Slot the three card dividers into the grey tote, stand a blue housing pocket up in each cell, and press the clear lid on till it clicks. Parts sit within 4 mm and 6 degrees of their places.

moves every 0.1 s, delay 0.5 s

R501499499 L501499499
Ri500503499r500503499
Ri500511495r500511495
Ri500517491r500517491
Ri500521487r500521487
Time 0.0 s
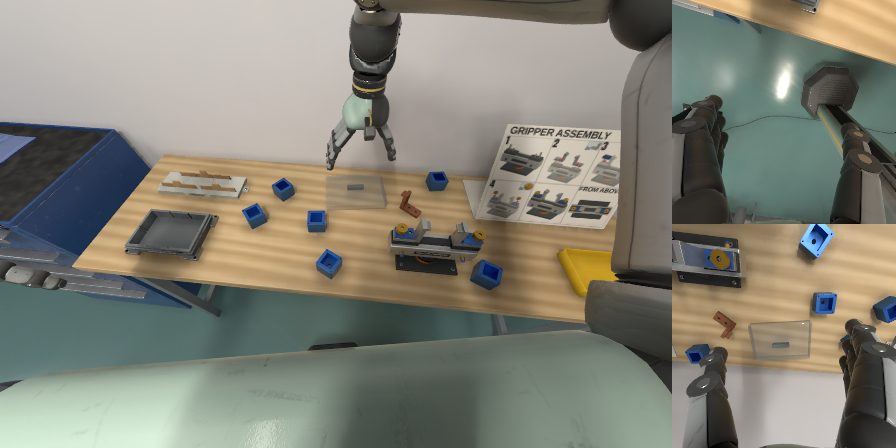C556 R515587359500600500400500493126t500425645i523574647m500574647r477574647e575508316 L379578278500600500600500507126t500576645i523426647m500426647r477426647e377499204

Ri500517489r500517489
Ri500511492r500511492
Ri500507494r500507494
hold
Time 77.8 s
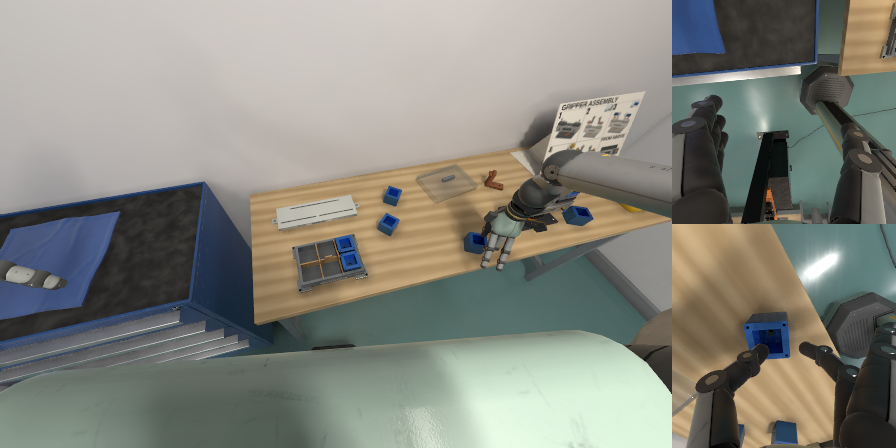C556 R624660344500600500475500403033t500474645i523599632m500525646r477602629e636550281 L379578278500600500600500507126t500576645i523426647m500426647r477426647e376500204

hold
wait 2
R499505498t500503500i500503497m500497500
R498510498t500504500m500495500
R499514498t500504500
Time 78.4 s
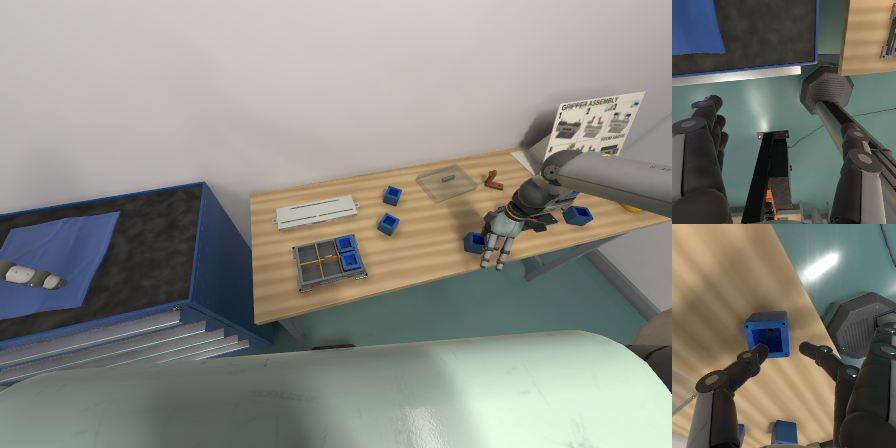C556 R623659343500600500475500403033t500474645i523599632m500525646r477602629e636550281 L378578278500600500600500507126t500576645i523426647m500426647r477426647e376500204

R499515499t500504500m500495500
R500512499t500504500m500495500
R500508499t500504500m500495500
Rt500504500m500495500
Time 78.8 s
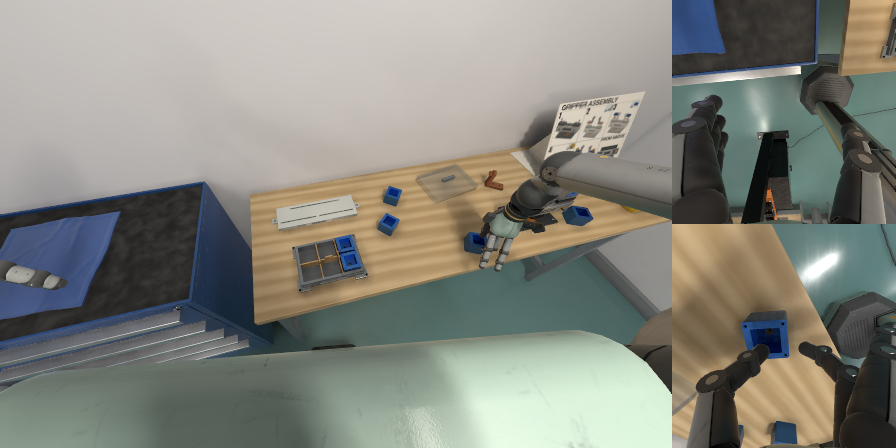C556 R623663343500600500475500403028t500476645i523599633m500522646r477602629e636551282 L378578278500600500600500507126t500576645i523426647m500426647r477426647e376500204

Rt500504500m500495500
Rt500504500m500495500
Rt500504500m500495500
Rt500504500m500495500
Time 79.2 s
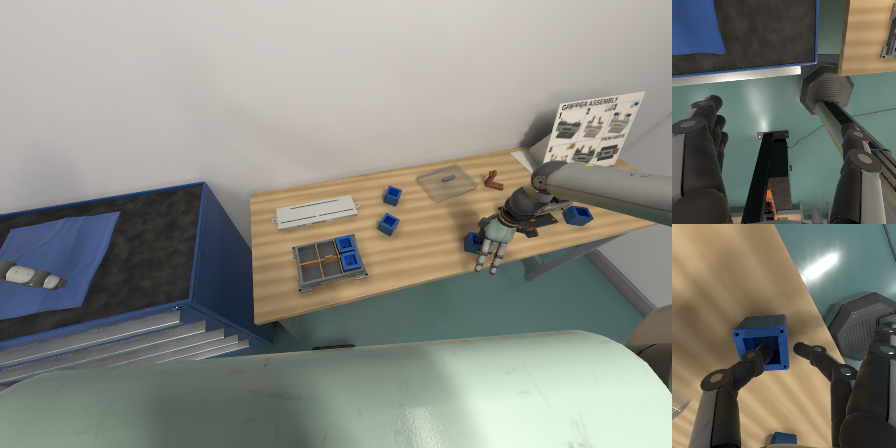C556 R623667343500600500475500403019t500480645i523598633m500517647r477602629e635553283 L378578278500600500600500507126t500576645i523426647m500426647r477426647e376500204

Rt500504500m500498500
Rt500504501m500500499
Rt500509496i500503497m500483492r500498502
Rt500521489i500500499m500466479r500495504
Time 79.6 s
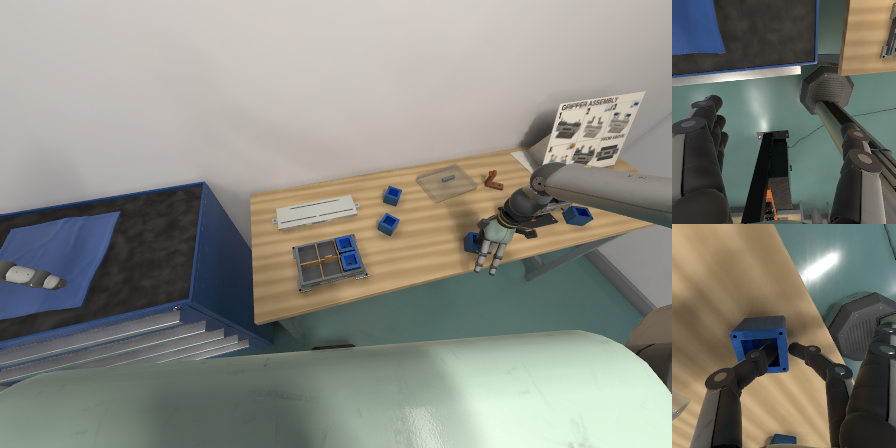C556 R623668343500600500475500403010t500484644i523598633m500511647r477602629e635553283 L378578278500600500600500507126t500576645i523426647m500426647r477426647e376500204

Rt500530480i500497502m500454464r500494505
Rt500529481i500495503m500456465r500494505
Rt500529481i500496503r500494505
R499494499i500498501m500456466r500493505
R499489499t500529482r500493505
R498482499500500500500i500501499r500493504
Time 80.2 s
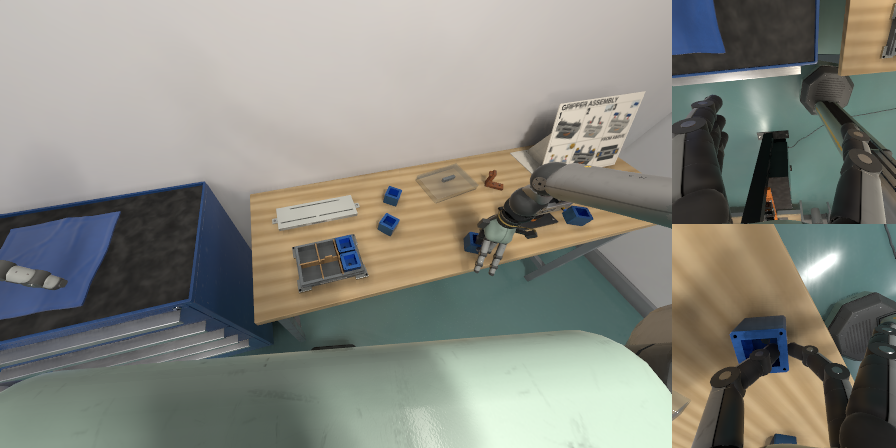C556 R623668343500600500475500403003t500488644i523596635m500509646r477599632e635553283 L378578278500600500600500507126t500576645i523426647m500426647r477426647e376500204

R495475498r500493504
R486472497500498500500i500503498r500494504
R477472496500497500500r500494503
R467474493500496500500
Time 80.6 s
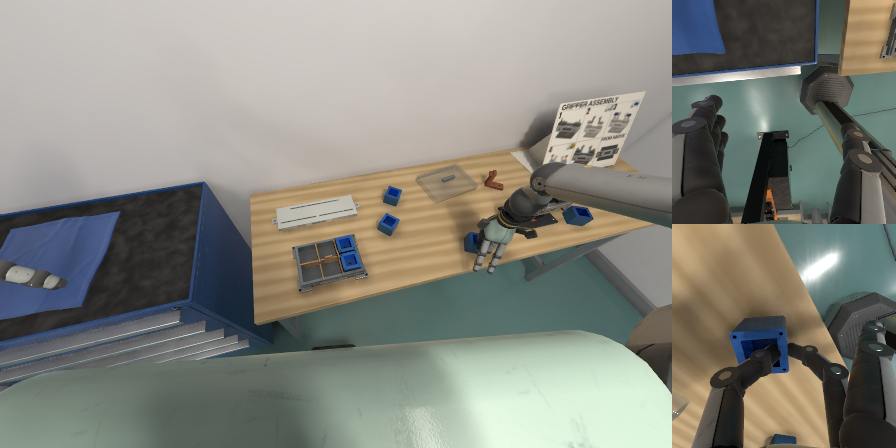C556 R623667343500600500475500403003t500488644i523588641m500509646r477592638e635552283 L378578278500600500600500507126t500576645i523426647m500426647r477426647e376500204

R458477491500495500500r500498501
R450481489500494500500r500497501e494491510
R444484488500493500500e490492517
R441488488500493500500e486493523
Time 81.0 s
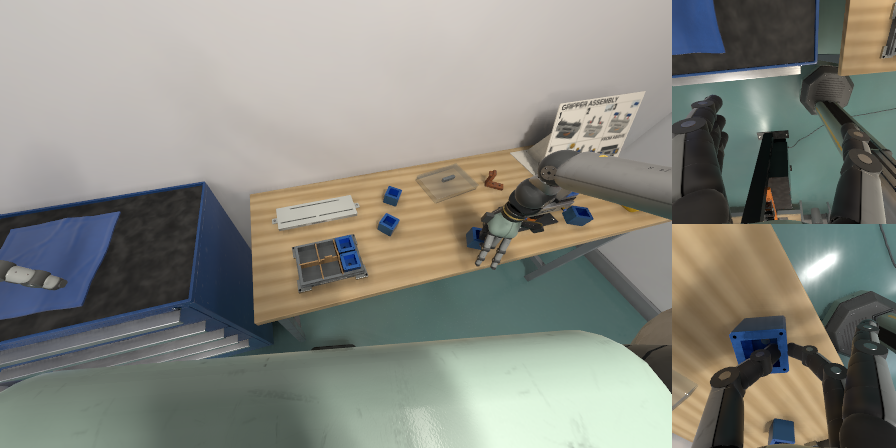C556 R618657342500600500477500403003t500488644i523585643m500509646r477585642e636549280 L378578278500600500600500507126t500576645i523426647m500426647r477426647e376500204

R439492488500493500500e481495529
R440494489500493500500e478494532
R439496487500493501500e473496534
R440498487500493501500e469498535
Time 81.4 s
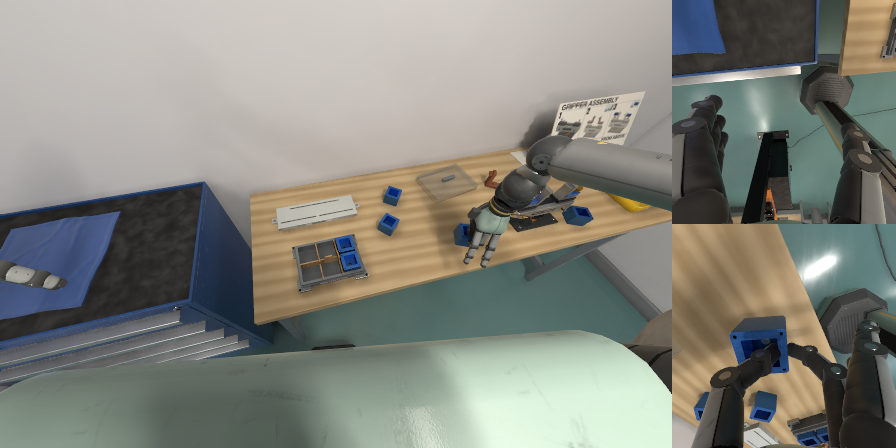C556 R596647338500600500486500401003t500488644i523585642m500509646r477579645e635546283 L378578278500600500600500507126t500576645i523426647m500426647r477426647e376499204

R441498486500493500500e463499537
R441497487500493500500e461497536
R439496487500492501500e454498535
R440498487500493501500e450502532
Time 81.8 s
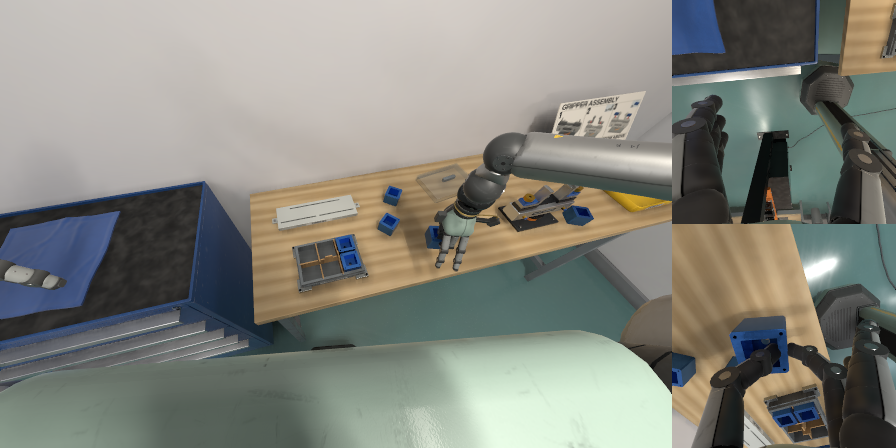C556 R570645333501600500496500400003t500488644i523585642m500509646r477578645e625543297 L378578278500600500600500507126t500576645i523426647m500426647r477426647e376500204

R440499488500493501500e448503529
R441499488501493500500e444502526
R440499487501493500500e440502522
R444502488500494501500e445504516
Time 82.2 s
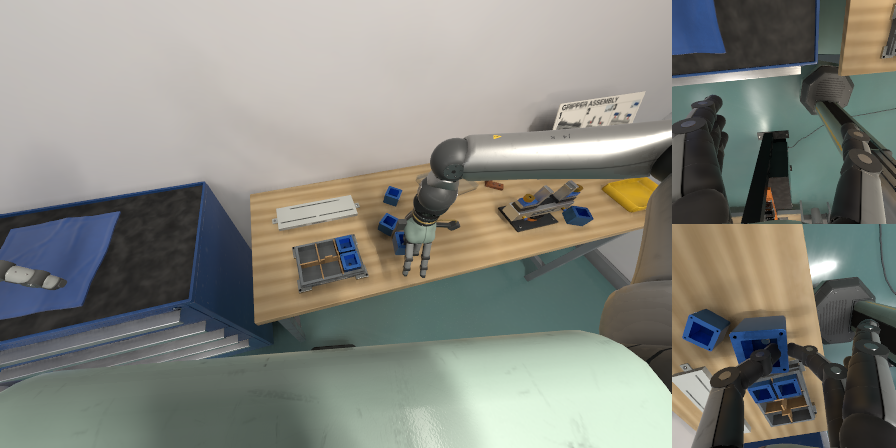C556 R543644328501600500508500400003t500488644i523585642m500509646r477578645e608543313 L379578278500600500600500507126t500576645i523426647m500426647r477426647e376500204

R449505489500494501500
R461510492
R476515494500498501500
R489513497
